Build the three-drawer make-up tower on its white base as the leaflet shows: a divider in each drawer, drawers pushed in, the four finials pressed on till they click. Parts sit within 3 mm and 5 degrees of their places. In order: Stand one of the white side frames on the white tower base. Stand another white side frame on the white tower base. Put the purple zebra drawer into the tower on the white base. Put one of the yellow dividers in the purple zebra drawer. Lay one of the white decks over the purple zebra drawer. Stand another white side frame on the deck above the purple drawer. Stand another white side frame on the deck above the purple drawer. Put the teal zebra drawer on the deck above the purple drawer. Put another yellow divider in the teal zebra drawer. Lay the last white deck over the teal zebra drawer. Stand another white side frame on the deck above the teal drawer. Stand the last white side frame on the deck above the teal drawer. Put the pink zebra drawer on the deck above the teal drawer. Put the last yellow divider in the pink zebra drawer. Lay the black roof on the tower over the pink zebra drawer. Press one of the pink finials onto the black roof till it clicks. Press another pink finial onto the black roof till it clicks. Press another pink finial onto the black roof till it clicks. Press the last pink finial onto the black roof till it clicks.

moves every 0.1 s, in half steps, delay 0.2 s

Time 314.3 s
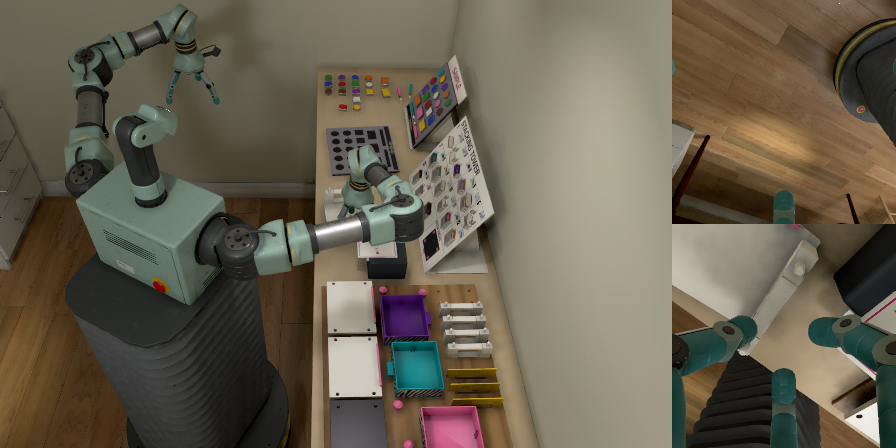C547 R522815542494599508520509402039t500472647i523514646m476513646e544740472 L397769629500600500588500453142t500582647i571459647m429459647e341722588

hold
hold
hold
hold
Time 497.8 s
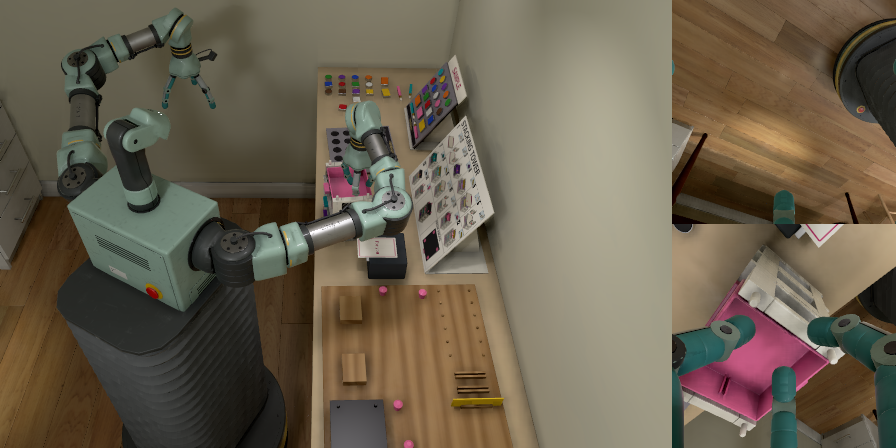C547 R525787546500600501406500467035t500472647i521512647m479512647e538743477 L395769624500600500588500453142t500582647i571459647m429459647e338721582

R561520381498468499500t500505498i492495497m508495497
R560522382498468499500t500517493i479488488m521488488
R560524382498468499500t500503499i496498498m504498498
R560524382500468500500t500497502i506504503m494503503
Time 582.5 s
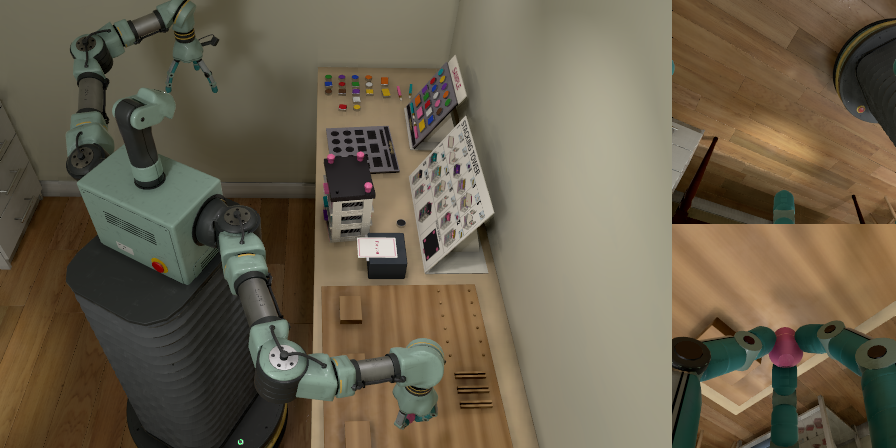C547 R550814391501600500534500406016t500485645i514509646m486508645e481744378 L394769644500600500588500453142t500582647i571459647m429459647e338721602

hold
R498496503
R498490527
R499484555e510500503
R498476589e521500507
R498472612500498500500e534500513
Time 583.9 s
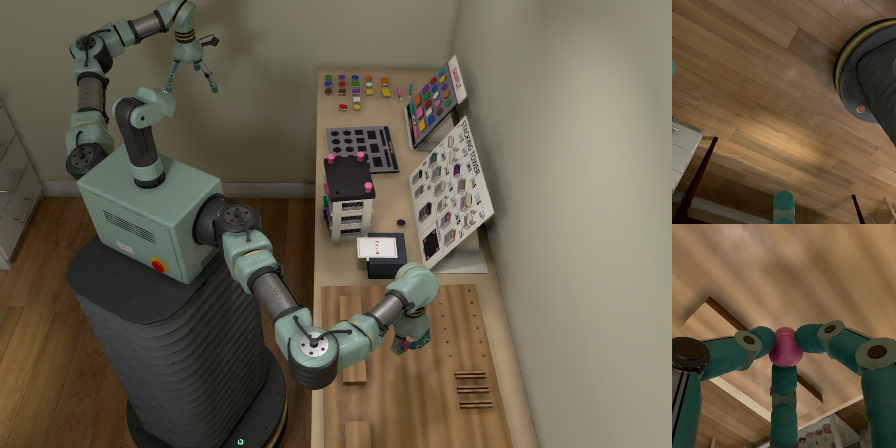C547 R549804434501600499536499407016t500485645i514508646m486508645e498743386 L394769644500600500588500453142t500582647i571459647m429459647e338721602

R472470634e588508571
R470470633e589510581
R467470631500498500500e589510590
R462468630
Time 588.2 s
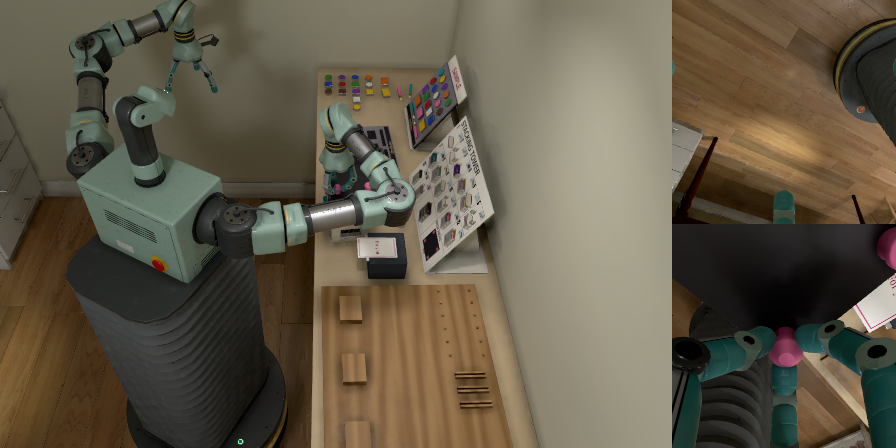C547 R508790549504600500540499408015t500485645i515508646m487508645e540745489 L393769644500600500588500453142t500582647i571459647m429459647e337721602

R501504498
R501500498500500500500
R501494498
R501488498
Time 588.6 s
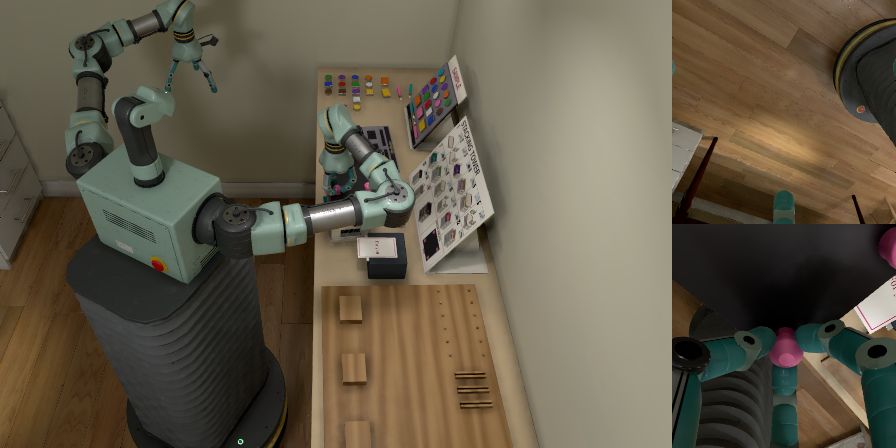C547 R508790549504600500540499408015t500486645i515508646m487508645e540745489 L393769644500600500588500453142t500582647i571459647m429459647e337721602

R501486498
hold
hold
hold
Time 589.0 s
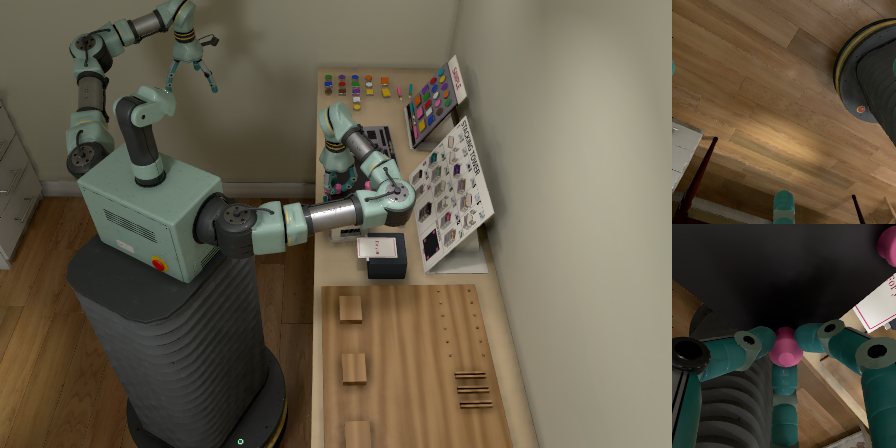C547 R508789549504600500540499408015t500485645i515508646m487508645e540744489 L393769644500600500588500453142t500582647i571459647m429459647e337721602

hold
R498496499
R498498499
R498502499
R499506497
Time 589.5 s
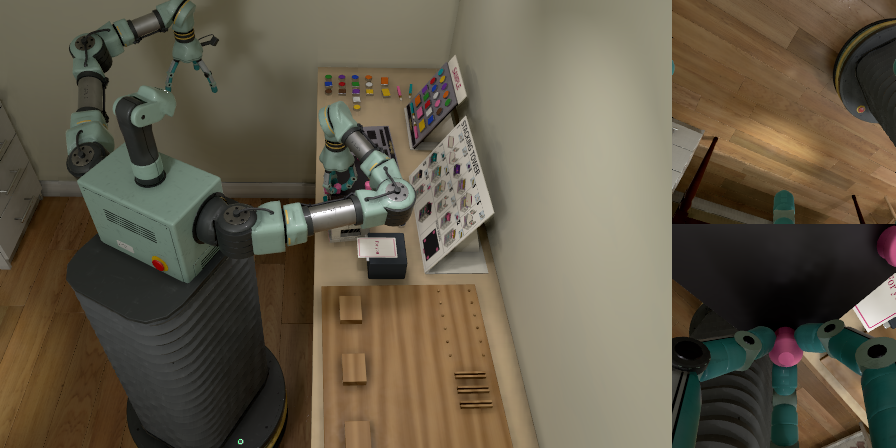C547 R508789549504600500540499408015t500485645i515508646m487508645e540744489 L393769644500600500588500453142t500582647i571459647m429459647e337721602

R499506497
Rt501526484i465479468
hold
hold
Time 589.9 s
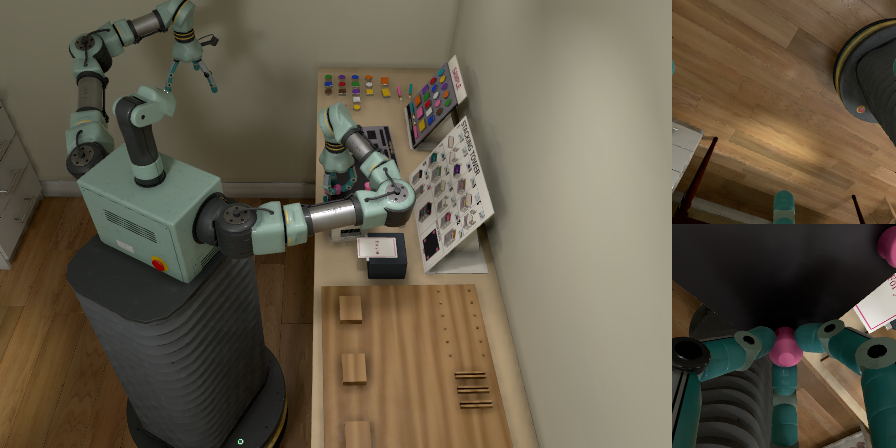C547 R508790549504600500540499408015t500485645i515508646m487508645e540745489 L393769644500600500588500453142t500582647i571459647m429459647e337721602

Rt501514493i480487487m518491490
Rt500499500i500499500m501500500
R501496498t500498500i501501500m499501500
R501494498t500498500i502501500m498501500
R501488498t500497499i503501499m498502499
R498480499t500492500i507504500m494504500
R497464498t500491500m492505500
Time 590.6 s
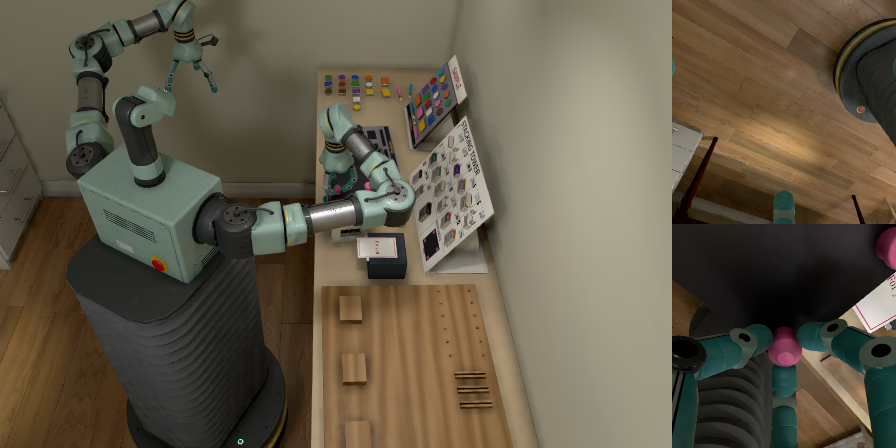C547 R508790549504600500540499408021t500482646i517509646m484510646e540745488 L393769644500600500588500453142t500582647i571459647m429459647e337721602

R497450494t500493501m493503501
R498434480t500496501
R500430461i501501500
R502438425i501501500
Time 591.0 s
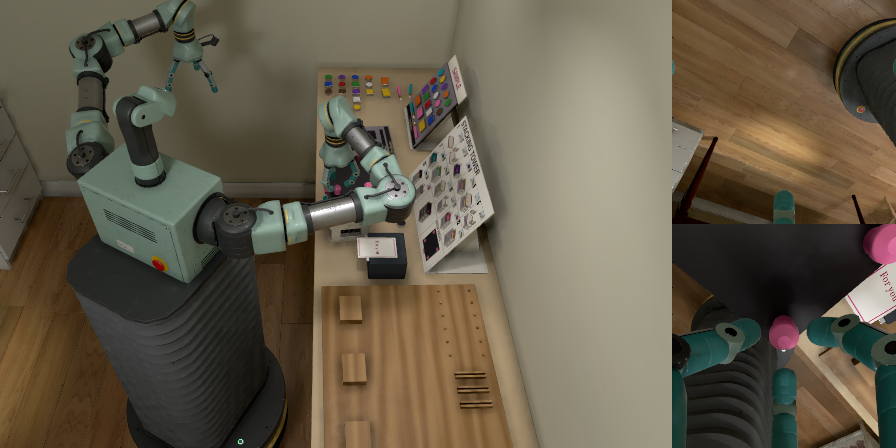C547 R508784549504600501540499408037t500473646i523513646m477514646e540741489 L393769644500600500588500453142t500582647i571459647m429459647e337721602

R502454395
R504466376
R503472375
R502478393
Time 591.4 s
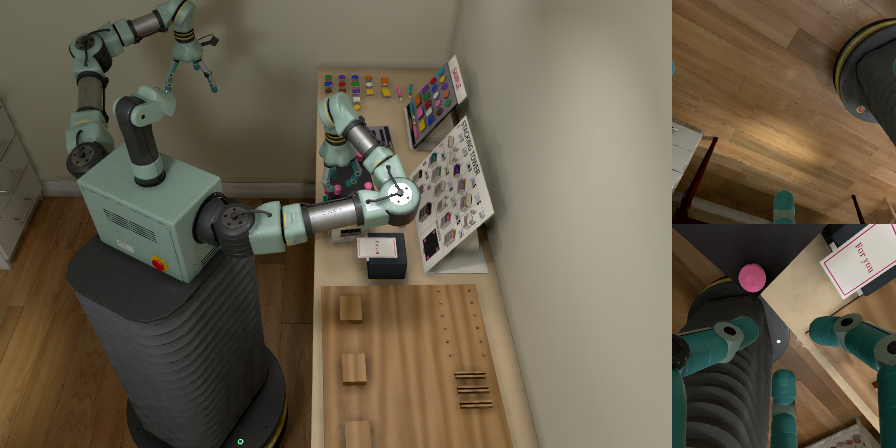C547 R509774535504600501540499408039t500472647i524514646m476514646e542735480 L393769644500600500588500453142t500582647i571459647m429459647e337721602

R500482419
R499490453
hold
R499498495
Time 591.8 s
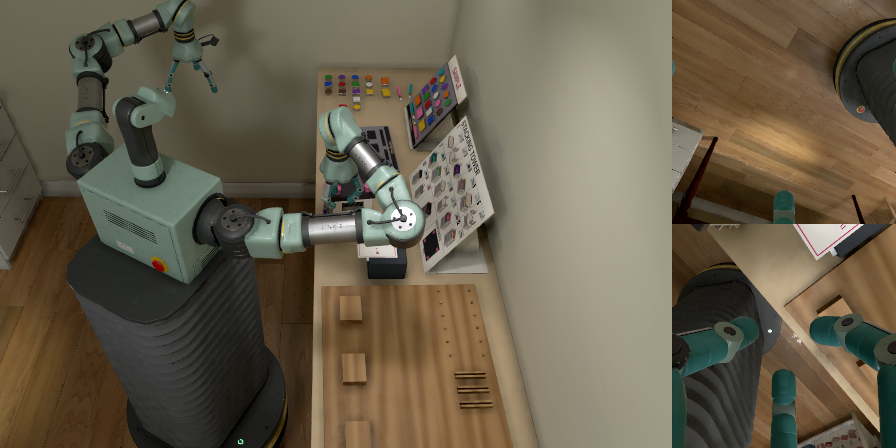C547 R509770518504600501540499408040t500472647i524514646m476514646e543735462 L393769644500600500588500453142t500582647i571459647m429459647e337721602

hold
hold
hold
hold
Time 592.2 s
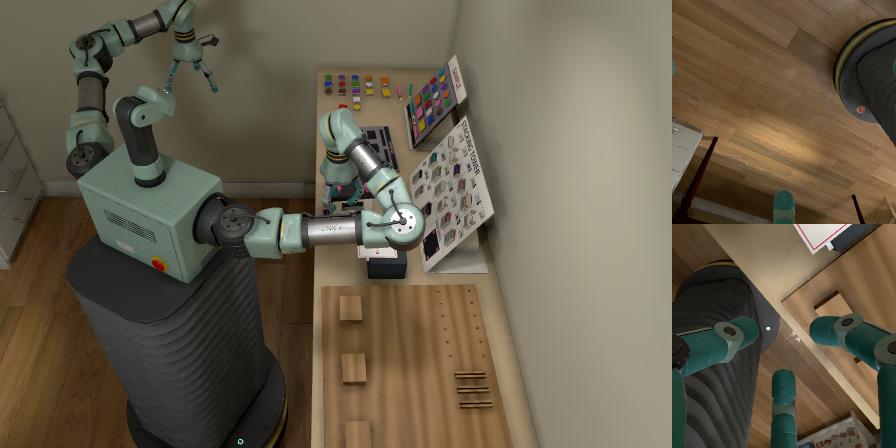C547 R509770516504600501540499408040t500472647i524514646m476514646e543734460 L393769644500600500588500453142t500582647i571459647m429459647e337721602

hold
hold
hold
hold
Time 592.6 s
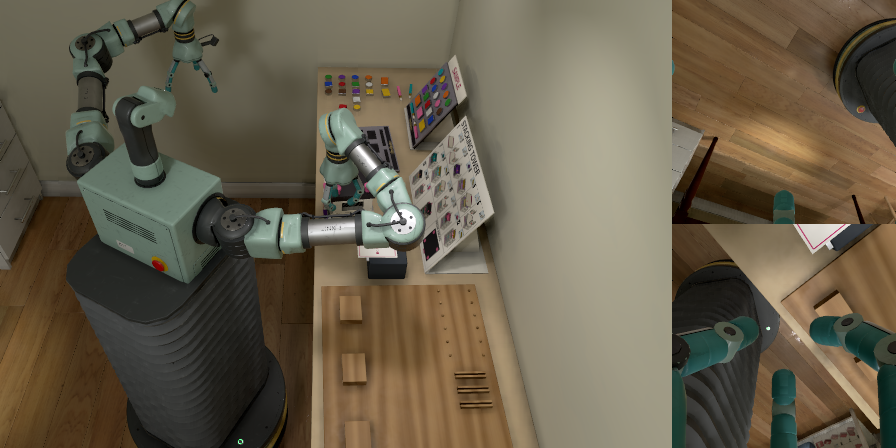C547 R509770516504600500540499408040t500472647i524514646m476514646e543734460 L393769644500600500588500453142t500582647i571459647m429459647e337721602

hold
hold
hold
hold
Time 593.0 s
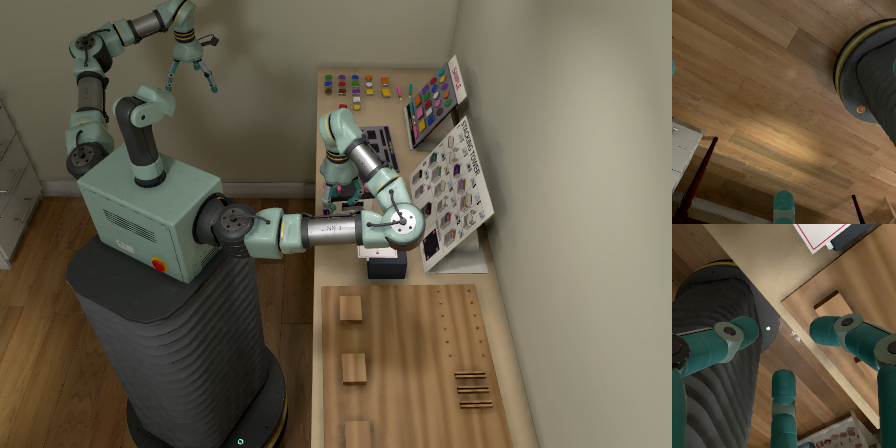C547 R509770516504600500540499408040t500472647i524514646m476514646e543734460 L393769644500600500588500453142t500582647i571459647m429459647e337721602

done
